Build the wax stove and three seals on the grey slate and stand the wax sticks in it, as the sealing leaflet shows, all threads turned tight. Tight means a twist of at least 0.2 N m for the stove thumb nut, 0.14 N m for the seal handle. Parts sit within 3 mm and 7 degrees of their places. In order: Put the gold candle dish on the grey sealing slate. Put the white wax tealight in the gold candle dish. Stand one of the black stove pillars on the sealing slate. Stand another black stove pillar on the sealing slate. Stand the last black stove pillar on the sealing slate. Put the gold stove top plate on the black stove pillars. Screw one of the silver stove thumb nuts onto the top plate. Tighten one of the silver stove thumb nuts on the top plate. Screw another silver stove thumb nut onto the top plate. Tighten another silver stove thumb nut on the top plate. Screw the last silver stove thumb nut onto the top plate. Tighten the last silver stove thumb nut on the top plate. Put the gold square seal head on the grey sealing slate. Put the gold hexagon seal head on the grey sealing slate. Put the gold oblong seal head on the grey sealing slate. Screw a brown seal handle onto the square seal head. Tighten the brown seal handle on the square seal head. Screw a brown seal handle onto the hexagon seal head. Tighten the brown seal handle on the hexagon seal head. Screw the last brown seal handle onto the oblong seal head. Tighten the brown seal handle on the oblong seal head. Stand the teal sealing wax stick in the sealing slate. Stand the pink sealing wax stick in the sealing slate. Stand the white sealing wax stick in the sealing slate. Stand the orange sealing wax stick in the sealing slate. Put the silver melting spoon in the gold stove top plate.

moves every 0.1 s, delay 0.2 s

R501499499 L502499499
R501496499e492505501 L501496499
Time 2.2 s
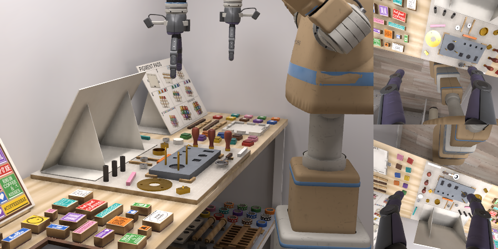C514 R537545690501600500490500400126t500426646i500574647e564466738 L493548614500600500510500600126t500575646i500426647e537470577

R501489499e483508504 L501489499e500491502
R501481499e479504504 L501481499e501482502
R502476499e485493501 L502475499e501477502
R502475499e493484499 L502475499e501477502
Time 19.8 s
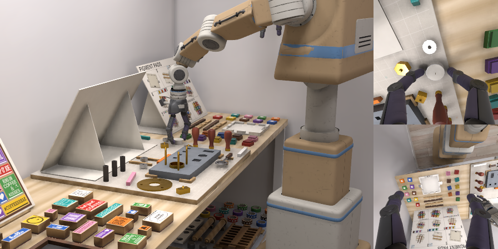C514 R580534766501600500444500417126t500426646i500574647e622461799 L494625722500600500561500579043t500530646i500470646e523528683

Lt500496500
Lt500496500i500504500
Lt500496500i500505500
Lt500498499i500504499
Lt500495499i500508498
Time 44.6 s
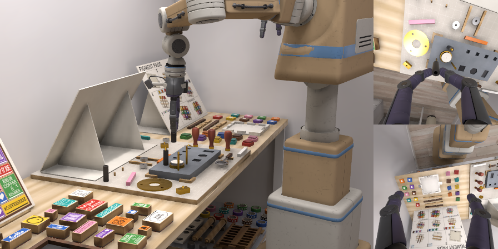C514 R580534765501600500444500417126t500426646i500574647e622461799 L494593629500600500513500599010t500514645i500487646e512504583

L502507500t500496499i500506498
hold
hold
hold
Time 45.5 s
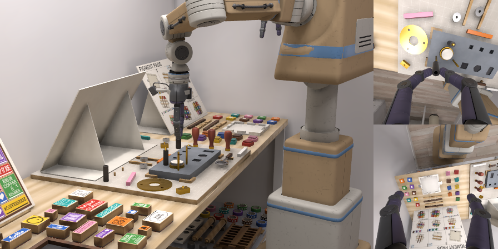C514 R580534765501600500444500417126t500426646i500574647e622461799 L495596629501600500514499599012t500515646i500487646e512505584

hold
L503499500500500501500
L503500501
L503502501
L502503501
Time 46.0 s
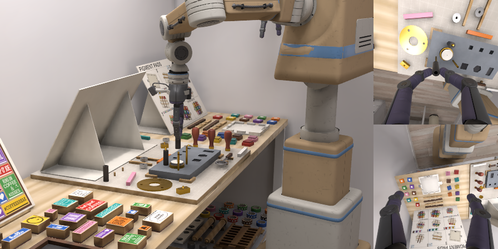C514 R580534765501600500444500417126t500426646i500574647e622461799 L495597629500600501514499599012t500515646i500487646e512505584

L501503500
L501503500
L502504500
L502504500
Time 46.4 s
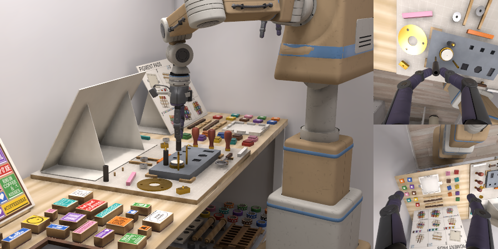C514 R580534765501600500444500417126t500426646i500574647e622461799 L495598629500600500513500599012t500515646i500487646e511506584

L501503500
L501501500
hold
hold
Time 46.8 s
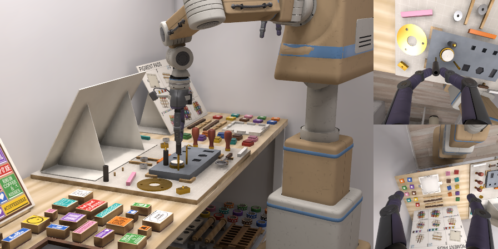C514 R580534765501600500444500417126t500426646i500574647e622461799 L495600629500600500514500599012t500515646i500487646e511506585

L502504501
L502511500
L501518500
L501520500
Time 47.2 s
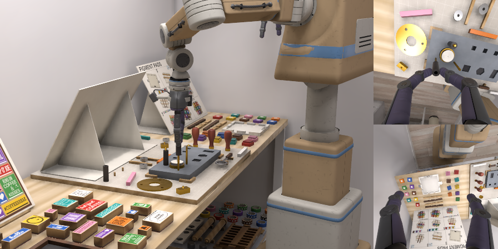C514 R580534765501600500444500417126t500426646i500574647e622461799 L495603629500600500514500599012t500515646i500487646e510507585

L501519500t500494498
L502515500t500493497i500508497
L502510500t500495498i500507498
L501505501i500506498
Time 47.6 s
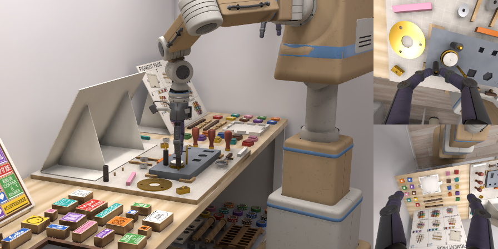C514 R580534765501600500444500417126t500426646i500574647e622461799 L495611629500600500514500599011t500514646i500487646e509510588

hold
hold
L502498500
hold
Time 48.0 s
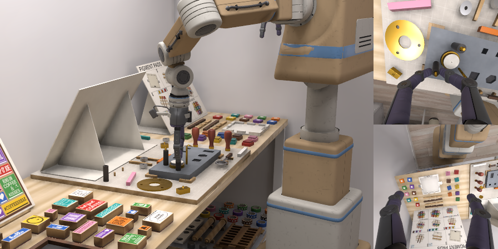C514 R580534765501600500444500417126t500426646i500574647e622461799 L495613629500600500514500599011t500514646i500486647e508510588

Lt500497498i500505498
L501498500500501500500t500499500i500502500
L501498500500502500500t500501500i500499500
L501498500500502500500t500503500i500497500
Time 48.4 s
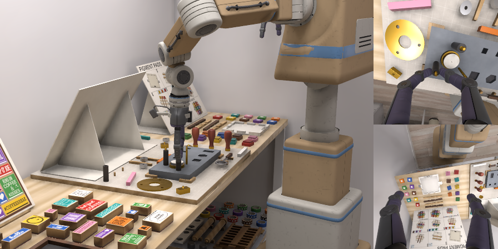C514 R580534765501600500444500417126t500426646i500574647e622461799 L495613629500600500514499599013t500515646i500486647e509510588

L501496500t500505500i500495500
L501490500t500507500i500493500
L502484501500498501500t500504500
L501479500500497501500t500502500
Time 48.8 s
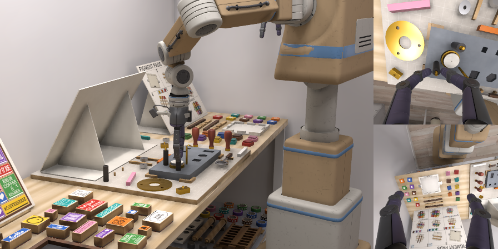C514 R580534765501600500444500417126t500426646i500574647e622461799 L495611629500600501516499599024t500521646i500480647e509510588

L498479499500495500500i500499500
L490484498502486500500e502493496
L480490496503476500500e501494498
L470495494505464500500
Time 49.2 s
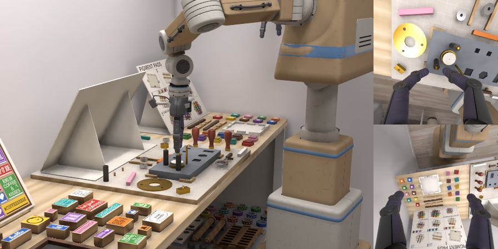C514 R580534765501600500444500417126t500426646i500574647e622461799 L492604629499600503501497600027t500522646i500478647e511507585

L463499493506456500500
L459501492507451500500
L459501492508451499500
L459500491509451498500
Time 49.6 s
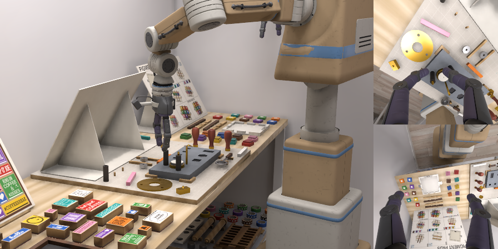C514 R580534765501600500444500417126t500426646i500574647e622461799 L478604626497600509449491585027t500522646i500478647e511507585

L459500491509451496500
L458501491509450495500
L459501492509452494500
L462502493509455494500
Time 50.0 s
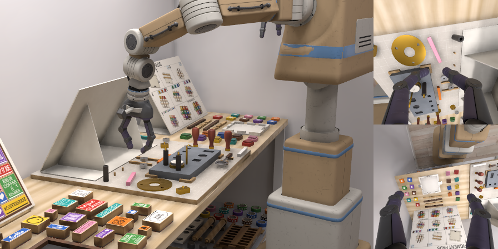C514 R580534765501600500444500417126t500426646i500574647e622461799 L458605623493598520403489522027t500522646i500478647e508509589

L466503493509459494500
L474505494507469496500
L482507496505478497500
L491509498502488498500
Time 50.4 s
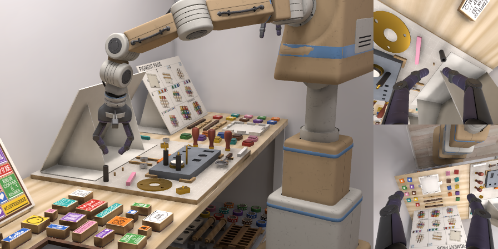C514 R580534765501600500444500417126t500426646i500574647e622461799 L444608620490596527405499469027t500522646i500478647e503514598

L497511499501495500500
L501509500
L502506500
L502502500
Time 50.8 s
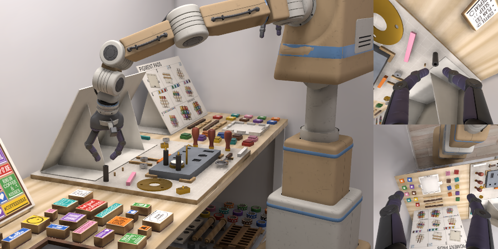C514 R580534765501600500444500417126t500426646i500574647e622461799 L443612620489595528408500462027t500522646i500478647e502519603

hold
hold
hold
hold
hold
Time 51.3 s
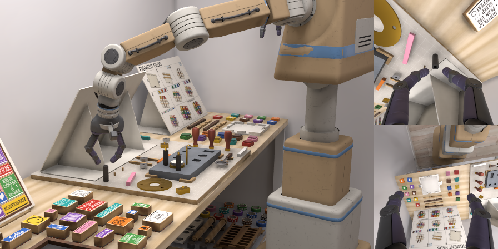C514 R580534765501600500444500417126t500426646i500574647e622461799 L442613620489595528407500462027t500522646i500478647e502520604

hold
hold
L503497501
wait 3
L502503501
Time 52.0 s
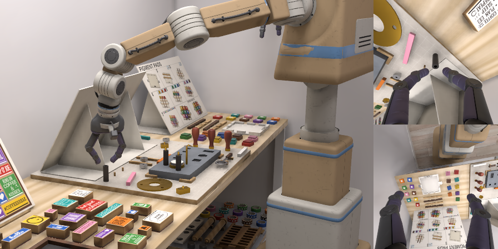C514 R580534765501600500444500417126t500426646i500574647e622461799 L443613620489595528407500462027t500522646i500478647e502519603

L502508501
L502510500
L503510500
L503507501
L502504500
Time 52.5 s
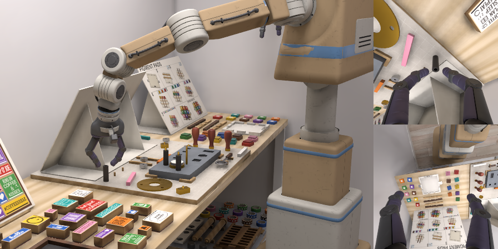C514 R580534765501600500444500417126t500426646i500574647e622461799 L443616620489595528407500462027t500522646i500478647e501523606

hold
L502499501
hold
hold
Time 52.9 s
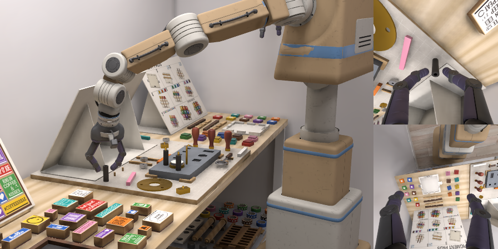C514 R580534765501600500444500417126t500426646i500574647e622461799 L442619620489595528407500462027t500522646i500478647e501524607

Lt500495500i500506499
hold
Lt500495500i500506500
Lt500495500i500505500
Lt500495500i500504500
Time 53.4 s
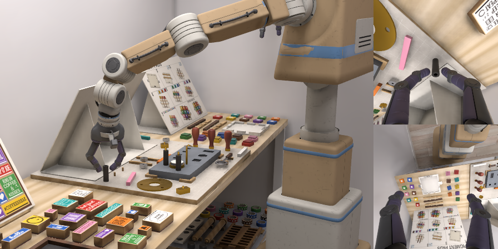C514 R580534765501600500444500417126t500426646i500574647e622461799 L443619620489595528407500462017t500517646i500483646e501524607

Lt500495500i500505500
Lt500497499i500506498
Lt500494497i500512495
L503497500t500490495i500517492
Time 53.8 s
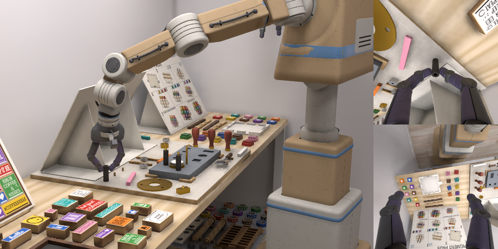C514 R580534765501600500444500417126t500426646i500574647e622461799 L443619620489595528407500462013t500514647i500485647e501524607

L503490500
L502482500t500489495i500516493
L502476501
L505474502
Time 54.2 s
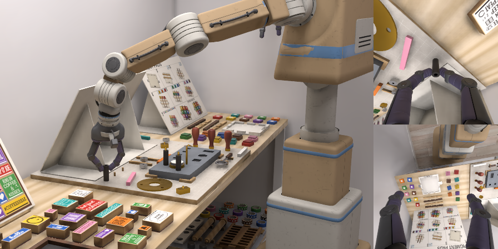C514 R580534765501600500444500417126t500426646i500574647e622461799 L443617620489595528407500462011t500514646i500487646e502522605

L515475505500503499500e505479480
L526477510500506499500
L541479516499510499500
L551479521499513500500
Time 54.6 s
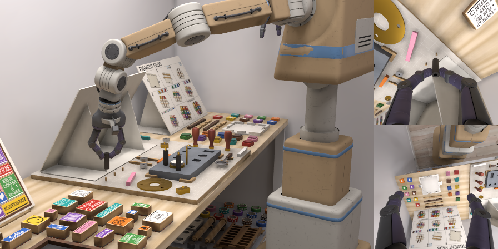C514 R580534765501600500444500417126t500426646i500574647e622461799 L446607621489595528406500465011t500514645i500487646e504513595

L558480524500515500500
L560481525501516499500
L561481526501517499500
L559482525501516498500
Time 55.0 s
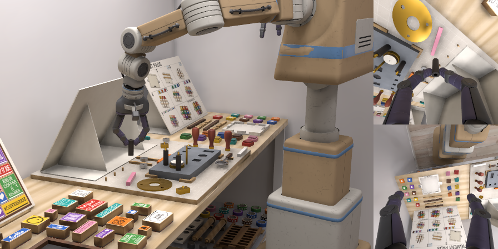C514 R580534765501600500444500417126t500426646i500574647e622461799 L467600630494596528402499482011t500514645i500487646e514509581

L555483523501515498500
L552486521501514499500
L542492517501511499500
L531498512501508499500
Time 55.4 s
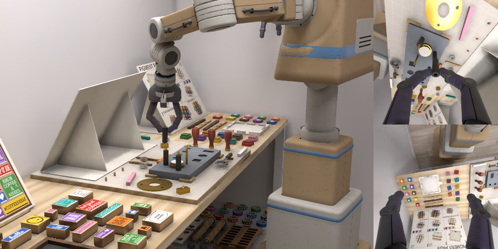C514 R580534765501600500444500417126t500426646i500574647e622461799 L490593639500596529400499503011t500514645i500487646e519507576

L518505508501505498500
L508510503
L503510501
L502507500
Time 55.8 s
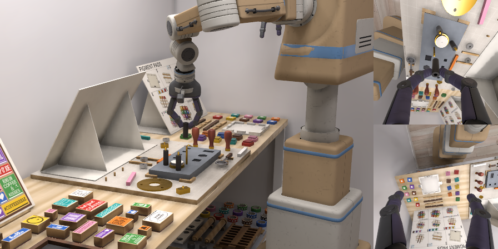C514 R580534765501600500444500417126t500426646i500574647e622461799 L500593643504595530401500513011t500514645i500487646e518508577

hold
hold
hold
L501500502
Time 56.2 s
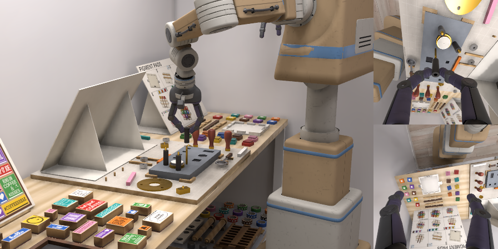C514 R580534765501600500444500417126t500426646i500574647e622461799 L501596643504595530401500513011t500514645i500487646e518508577

L501502502
L501503502
L501503501
L501503501
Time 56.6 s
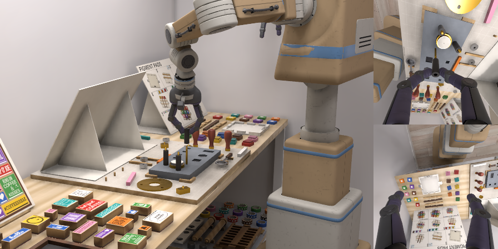C514 R580534765501600500444500417126t500426646i500574647e622461799 L501598644505595530401501513011t500514645i500487646e517509578

L502504500
L502504500
L502504500
L501502500
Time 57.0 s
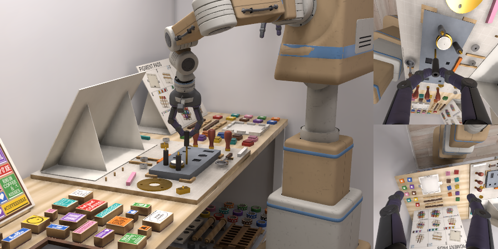C514 R580534765501600500444500417126t500426646i500574647e622461799 L501600644505595530401501513011t500514645i500487646e517509578

L501501500
hold
hold
hold
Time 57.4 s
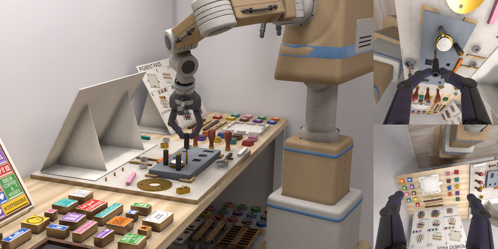C514 R580534765501600500444500417126t500426646i500574647e622461799 L500601644504595530401500513011t500514645i500487646e517510578

hold
hold
L501499500
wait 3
L501504500
L501511500
L501518500
L502521500
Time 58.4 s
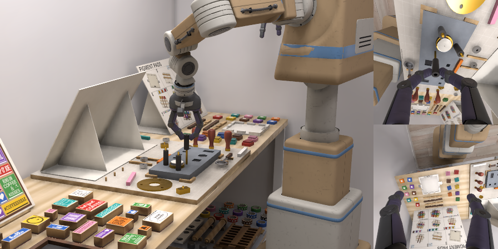C514 R580534765501600500444500417126t500426646i500574647e622461799 L500604644505595530401501513011t500514645i500487646e516510579

L502520500e492504509
L502515500
L501509501
L502505500
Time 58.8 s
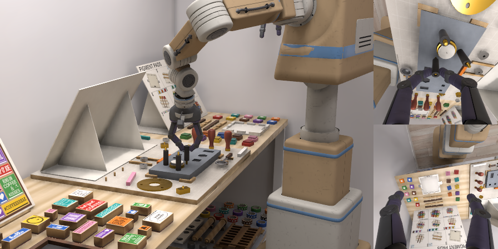C514 R580534765501600500444500417126t500426646i500574647e622461799 L500612644505595530401501513011t500514645i500487646e514512582

L501501500
L501499500
hold
hold
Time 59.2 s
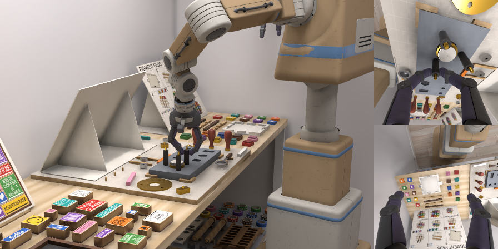C514 R580534765501600500444500417126t500426646i500574647e622461799 L500614644505595530401500513011t500514645i500487646e513513582

L501498500500501500500t500495498i500508497
L501498500500502501500t500500499i500501500
L501498501500502501500t500502500i500498500
L502496501t500504500i500496500
L501491500500500500500
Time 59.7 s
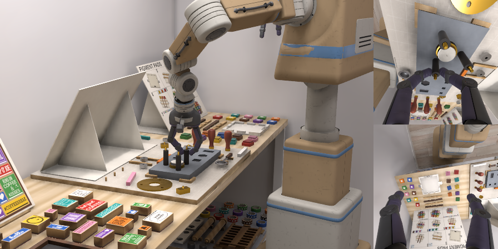C514 R580534765501600500444500417126t500426646i500574647e622461799 L500613644505595530401500515015t500516646i500485647e513513582

L501485500500499500500
L501484500500498499500t500502500i500498500
L502485500
hold
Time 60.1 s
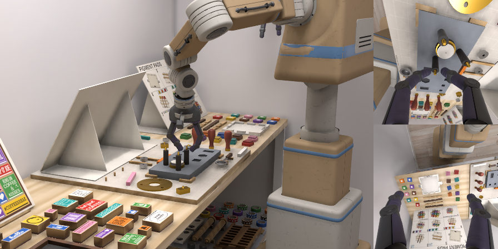C514 R580534765501600500444500417126t500426646i500574647e622461799 L500609644504595530401500514020t500519646i500482646e514511581

L501496500i500499500
hold
hold
hold
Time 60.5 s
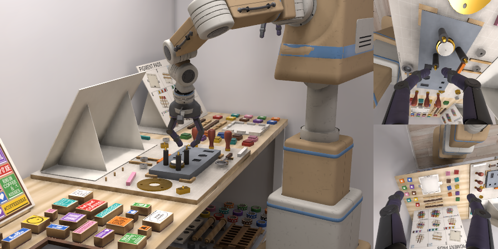C514 R580534765501600500444500417126t500426646i500574647e622461799 L500607644505595530401501514022t500520646i500481647e515511580

Lt500508503i500492502
Lt500523505i500475505
Lt500540504i500457503
Lt500543499i500454498
Lt500530496i500467495
Lt500518495
